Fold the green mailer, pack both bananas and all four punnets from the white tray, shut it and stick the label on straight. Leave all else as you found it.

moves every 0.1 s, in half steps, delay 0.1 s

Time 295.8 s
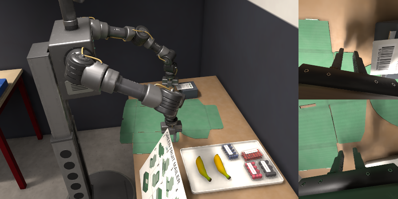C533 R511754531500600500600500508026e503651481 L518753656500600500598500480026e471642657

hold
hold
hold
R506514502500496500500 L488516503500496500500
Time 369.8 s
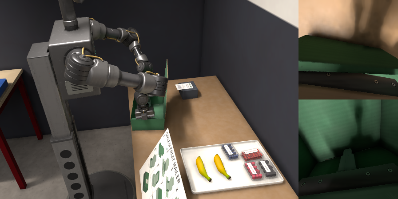C533 R477756570513599498599487496000e493657525 L480758631517598504599483497000e454651676

hold
R502512484496500499500e500500500 L499498512497502508500
R503502490496500509500 L499488504498502516500
R507498488498500506500 L501486508498500516500
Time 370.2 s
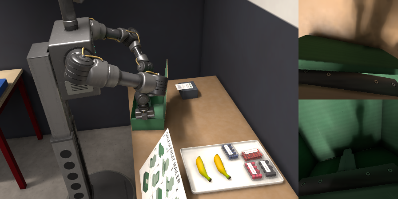C533 R477756570510599497599490497000e493657525 L480758631514599504599487497000e454650675

R505496484 L502490514
R502496481 L500494517
R500496483 L498494519
R501494486 L500492517
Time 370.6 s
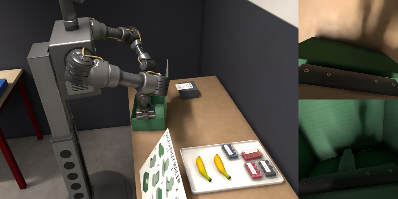C533 R477755568508600498600492496000e495656523 L480756631508600502600492497000e456648675

R502494484 L501494518
hold
hold
hold
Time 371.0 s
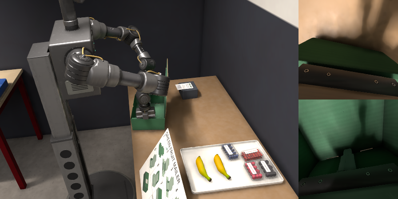C533 R478755568508600498600492496000e495655522 L480755631509600501600491497000e455647676

hold
hold
R500502483497498490500 L501500518504500491500e490494513
R500502483496498482500 L501500518503500482500e480498520
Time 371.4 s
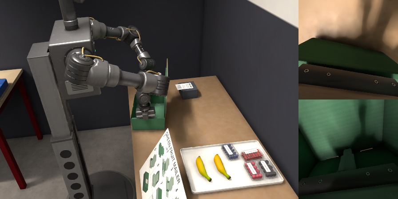C533 R478755568511599498599489497000e495655523 L480755631511599501599489497000e455647677

R499510484495500484500 L500508520505498484500
R500518487496500489500 L499516522504498491500
R500526487 L500524520504498495500
R500532487 L498530519
